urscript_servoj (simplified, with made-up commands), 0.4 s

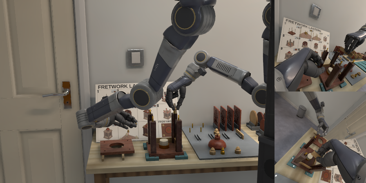R joints -7 12 -10 99 28 -80 -41, 433 -9 203, 3 3 -100, 48 88 4, 1, tips 16 40 124, 23 57 125, 6 55 125, -10 42 56, -22 42 51. L joints 21 39 11 23 62 -94 -60, 502 167 146, -36 -79 -49, -83 51 -22, 11, tips 15 -34 124, 21 -60 126, 4 -60 125, -12 -60 122, -28 -62 109. Torso joints 770. Base. Camera -661 887 581, 82 -53 -21, -54 -84 -3
right: servoj([-0.1209, 0.2033, -0.1809, 1.7199, 0.4931, -1.3943, -0.7173])
right: rq_move(253)
right: set_thumb([0.016, 0.040, 0.124])
right: set_index([0.023, 0.057, 0.125])
right: set_middle([0.006, 0.055, 0.125])
right: set_ring([-0.010, 0.042, 0.056])
right: set_little([-0.022, 0.042, 0.051])
left: servoj([0.3736, 0.6766, 0.1954, 0.4045, 1.0885, -1.6462, -1.0491])
left: rq_move(226)
left: set_thumb([0.015, -0.034, 0.124])
left: set_index([0.021, -0.060, 0.126])
left: set_middle([0.004, -0.060, 0.125])
left: set_ring([-0.012, -0.060, 0.122])
left: set_little([-0.028, -0.062, 0.109])
set_torso([0.770])
set_base([0.000, 0.000, 0.0000])

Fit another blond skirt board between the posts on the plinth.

right: servoj([-0.2540, 0.4080, -0.2422, 1.5594, 0.4551, -1.3264, -0.5293])
right: rq_move(255)
right: set_thumb([0.016, 0.057, 0.118])
right: set_index([0.022, 0.049, 0.122])
right: set_middle([0.006, 0.047, 0.121])
right: set_ring([-0.010, 0.043, 0.056])
right: set_little([-0.021, 0.041, 0.051])
left: servoj([0.3731, 0.6734, 0.1958, 0.4103, 1.0891, -1.6478, -1.0471])
left: rq_move(227)
left: set_middle([0.004, -0.059, 0.126])
set_base([0.000, 0.000, 0.0001])
